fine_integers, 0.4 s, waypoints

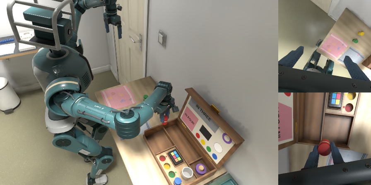R 498 -282 161, 7 -12 -99, -88 -48 -1, 30. L 342 269 412, 1 0 -100, 50 -87 0, 110. Base. Camera 193 -824 944, 20 69 -70, 96 -28 0
49836,-28206,16062,26408,-15628,1927,3037,34178,26875,41158,30322,8081,80,11000,0,0,0

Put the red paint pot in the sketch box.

45086,-39732,14120,26362,-15614,1884,1798,34169,26864,41172,30328,8084,89,11000,0,5,0
